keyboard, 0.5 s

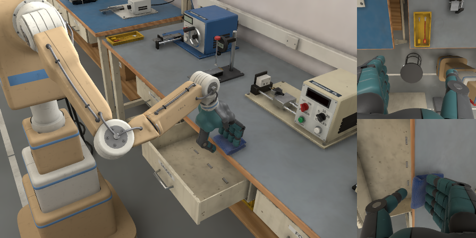R 150 766 948, 27 95 15, 81 -31 49, 50, tips 0 -39 180, 43 36 183, 14 36 183, -14 36 183, -43 36 183. L -479 481 1923, 3 100 2, 52 0 -86, 156, tips 0 97 180, 43 -93 183, 14 -93 183, -14 -93 183, -43 -93 183. Camera 942, 0 58 82, 100 0 0

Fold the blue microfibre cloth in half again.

R> a12 f14 s7 i10 l17 L> d1
